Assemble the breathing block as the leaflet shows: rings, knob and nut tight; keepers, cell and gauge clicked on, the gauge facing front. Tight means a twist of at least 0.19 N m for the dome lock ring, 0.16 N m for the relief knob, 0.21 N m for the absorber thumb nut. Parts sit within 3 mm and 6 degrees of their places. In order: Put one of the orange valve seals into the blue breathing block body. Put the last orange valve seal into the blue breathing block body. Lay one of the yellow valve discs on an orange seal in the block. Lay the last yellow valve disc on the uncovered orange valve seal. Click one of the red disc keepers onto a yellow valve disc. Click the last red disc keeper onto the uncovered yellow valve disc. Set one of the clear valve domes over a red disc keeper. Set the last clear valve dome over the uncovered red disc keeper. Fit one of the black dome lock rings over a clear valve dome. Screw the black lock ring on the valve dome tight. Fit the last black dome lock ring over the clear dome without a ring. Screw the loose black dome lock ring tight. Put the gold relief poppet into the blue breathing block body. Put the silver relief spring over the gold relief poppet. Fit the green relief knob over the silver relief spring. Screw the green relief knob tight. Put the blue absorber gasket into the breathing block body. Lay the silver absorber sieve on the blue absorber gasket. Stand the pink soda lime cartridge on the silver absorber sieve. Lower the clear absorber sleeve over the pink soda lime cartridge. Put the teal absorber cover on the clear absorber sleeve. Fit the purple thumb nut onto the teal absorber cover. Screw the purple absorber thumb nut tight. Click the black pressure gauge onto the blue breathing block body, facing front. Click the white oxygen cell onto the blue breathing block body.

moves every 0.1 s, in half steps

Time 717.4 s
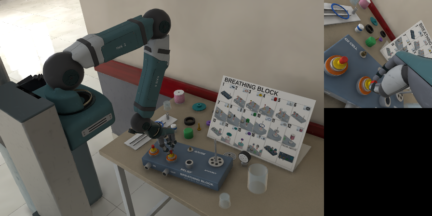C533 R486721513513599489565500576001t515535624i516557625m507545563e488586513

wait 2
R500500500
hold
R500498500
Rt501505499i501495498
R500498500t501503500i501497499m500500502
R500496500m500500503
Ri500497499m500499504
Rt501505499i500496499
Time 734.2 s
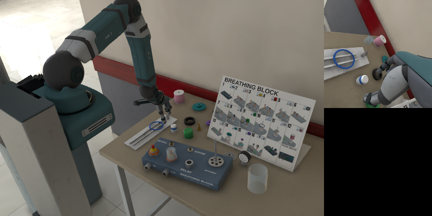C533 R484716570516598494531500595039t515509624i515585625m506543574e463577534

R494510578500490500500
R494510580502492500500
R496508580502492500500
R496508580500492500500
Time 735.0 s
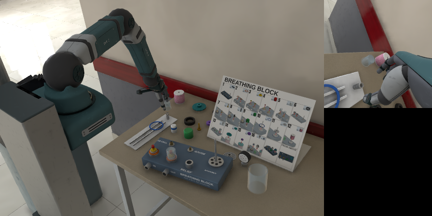C533 R482720604517599496519501598040t515509624i515585625m506543574e455591541

R498514579502494500500
R500518577
R503522573502496500500
R502522565500496500500
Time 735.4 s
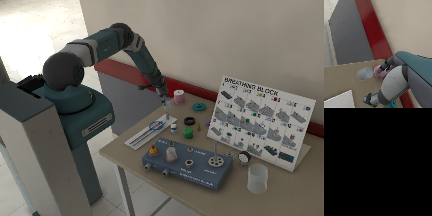C533 R482725622517599497515501599040t515509624i515585625m506543574e451605542

R502518551
R502514537502498498500
R500510524502498498500
hold
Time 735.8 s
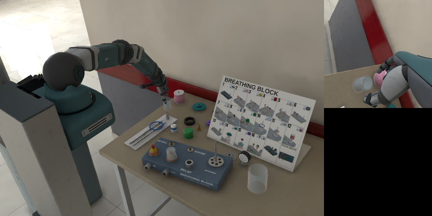C533 R482728631517599497513501599040t515509624i515585625m506543574e449619540

hold
hold
R500504500
R500516500e500516500
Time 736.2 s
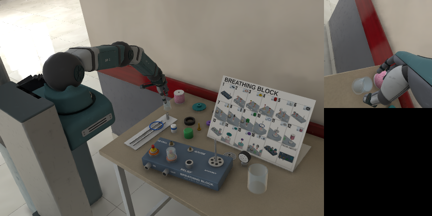C533 R482728631517598497513500599040t515509624i515585625m506543574e449620539

R500532500e500530500
R500540500e502538502
R502536500e500534500
R500522500e500522500
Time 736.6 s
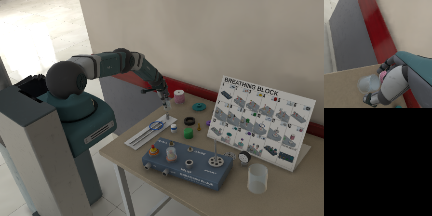C533 R482736631517598497513500599040t515509624i515585625m506543574e449627540

R500508500
hold
hold
hold
Rt500504500i500495500
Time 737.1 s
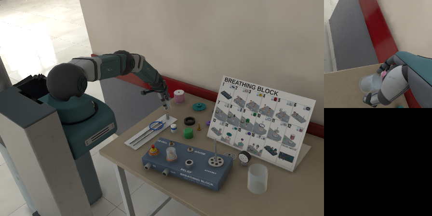C533 R482737631517598497513500599040t515509624i515585625m506543574e449629539

Rt500505500
Ri500495500
Rt500504500i500495500
Rt500503500i500495500
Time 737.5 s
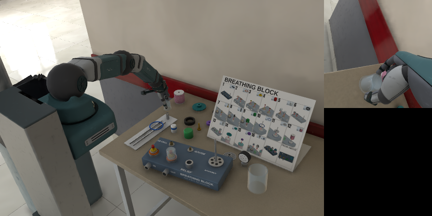C533 R482737631517598497513500599033t515513624i515580625m506543574e449629539

Rt500503500i500495500
Rt500504500i500495500
Rt500504500i500495500
Rt500504500i500495500
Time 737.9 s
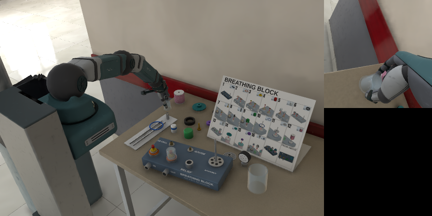C533 R482737631517598497513500599026t515517624i515573625m506543574e449629539

Rt500504500i500495500
Rt500505500i500495500
Rt500503499i500497499
Rt500506499i500494499m500500498
Rt500507498i501493498m500500497
Rt500509499i501492499m500500497
Ri501492498m500500497
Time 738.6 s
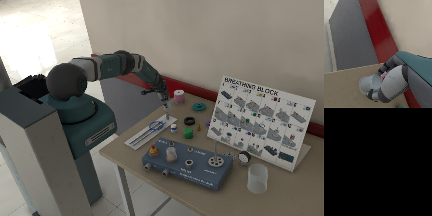C533 R482737631517598497513500599022t515520624i515570625m506544571e449629539

Rm500500497
Rt501508499m500500497
hold
Rm500500497
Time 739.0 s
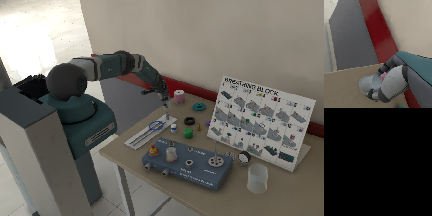C533 R482737631517598497513500599021t515520624i515570625m506544568e449629539

R500496500
R500494500
R500490500m500500497
R500486498
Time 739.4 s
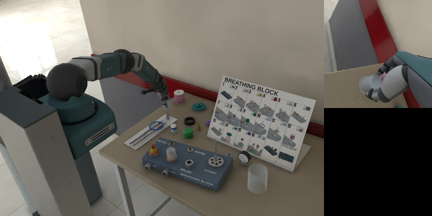C533 R482736631517598497513500599022t515520624i515570625m506544565e449627540

R499478492
R497470481m500501499
R494454471
R492444458500502500500
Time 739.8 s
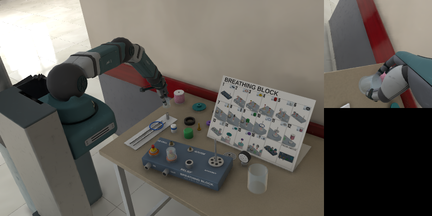C533 R481731629517598498513500599022t515520624i515570625m506544563e450614542

R490446444
R488456435498502502500
R487468429498504502500
R487478425
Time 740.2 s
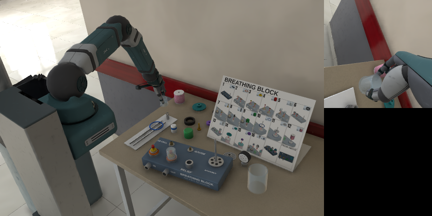C533 R479719615517599498515500599022t515520624i515569625m506545563e451594541

R490484424498504500500
R488488423
R486488421498504500500
R486486421
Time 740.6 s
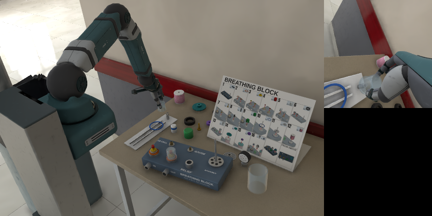C533 R476716598517598497517500599022t515520624i515569625m506545563e452583539

R488486421500504500500
R490486422500506500500
R490488424498506502500
R488488423498504502500
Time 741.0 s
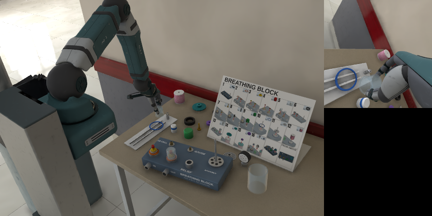C533 R474713582517599497520500598022t515520624i515569625m506545563e454575535

R486488423498504500500
R488488423500506500500
R488488423500506500500
R488488421498506500500
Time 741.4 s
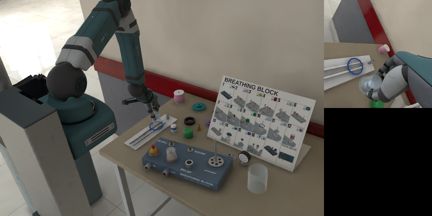C533 R471710565517599496524500597022t515520624i515569625m506545563e456570532

R488490421498506500500
R490492422500508500500
R492494420500510500500
R492496420498510500500
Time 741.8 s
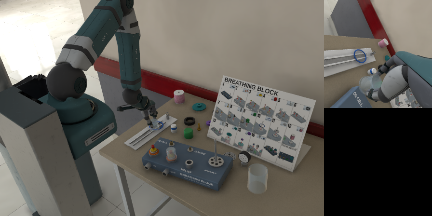C533 R469708548517598495530500596022t515520624i515569625m506545563e459568529

R494500420498512500500t500507499i501494499
R496502422500512500500
R497502429500512500500t500506499i500495499m500500501
R498500437498512500500t500504499i500496499m500500503
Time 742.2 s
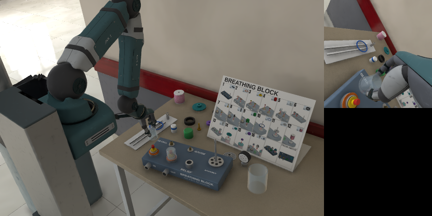C533 R468708532516599494538500593022t515520624i515570625m506545563e465571527

R497500451498510500500
R499502465500506500500i501496500m500499503
R501510482500504500500m500499502
R501518492
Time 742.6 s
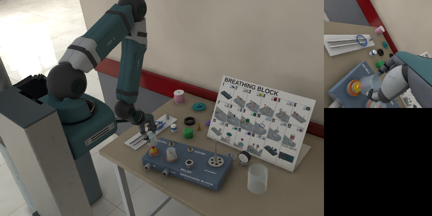C533 R467709524516599493543500591022t515520624i515570626m506544567e470574525

R502522498
R500526500
R500524500
R500520500
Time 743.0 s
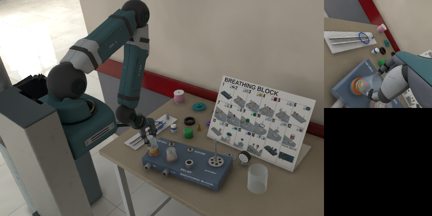C533 R467714524515599492543500590022t515520624i515570626m506544567e471580527

R500510500
R500504500
hold
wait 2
R500502500
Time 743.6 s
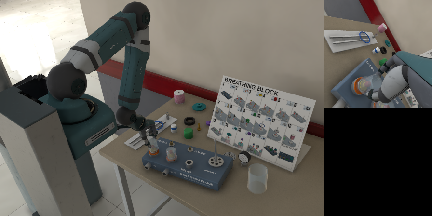C533 R467716524515599493543500590022t515520624i515570626m506544567e471582527

R500504500
R500506502
R500508502
R500508500
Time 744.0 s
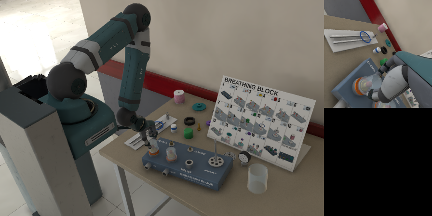C533 R467717525515599493543500590022t515520624i515570626m506544567e471583528

R500506498
R500504498
R500504500
hold
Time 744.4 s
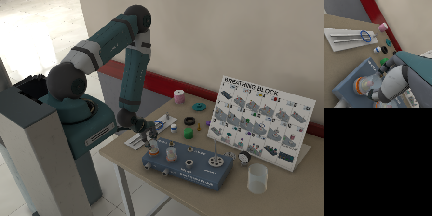C533 R467718524515599493543500590022t515520624i515570626m506544567e472585528

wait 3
R500500500
R500502502500498500500
R500504502
R500506500
R500506500
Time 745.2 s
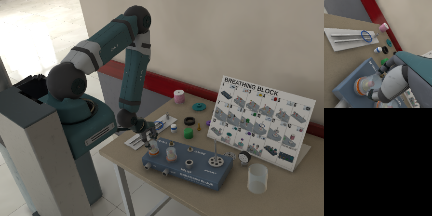C533 R467719525516598492542500591022t515520624i515570626m506544567e472585528

R500506500
R500506500
hold
R500504500
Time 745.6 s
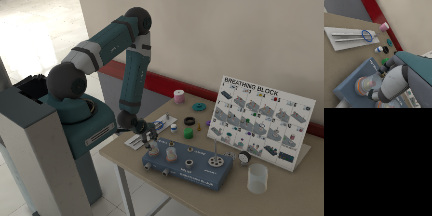C533 R467720525516598493542500591022t515520624i515570626m506544567e472587528

hold
Rt501504500m500500501
R500500500t502505500
hold
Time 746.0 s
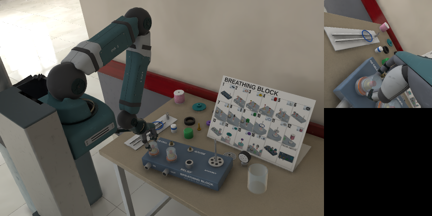C533 R467721525516598493542500591022t515519624i515570626m506543568e472587529

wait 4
Rt500503500i500498500
Rt500501500i500499500
Rt500498500i500502500
Rt500496500i500504500
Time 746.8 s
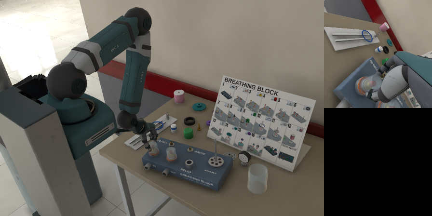C533 R467721525516598493542500591024t515518625i515571626m506544568e472587529

Rt500491500i500512500m500500501
Rt500491500m500500504
Rt500497500i500507500m500500505
hold
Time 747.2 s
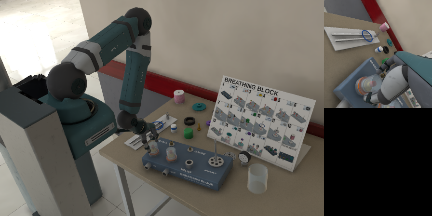C533 R467721525516598493542500591037t515511625i515582626m506543572e472587529

R500498500m500500503
R500496500
R500488500t500499500i500501500
R500476498t500499500
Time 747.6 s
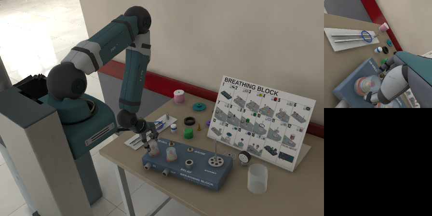C533 R467719525516598493542500591036t515512625i515582626m506543574e471586528

R507468509500498500500t500497500i500503500
R518464529498494498500
R529470547499490496500t500495500i500505500
R536484556497488493500
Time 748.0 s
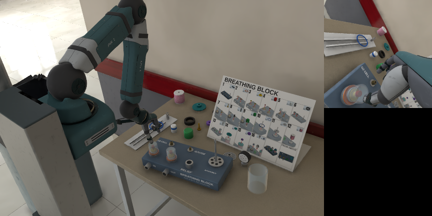C533 R470713530518598492538500592040t515509625i515585626m506543574e469576527

R537496560497488493500t500495500i500505500
R539502563497488493500
R537506560497486491500t500495500i500505500
R537508560498486490500
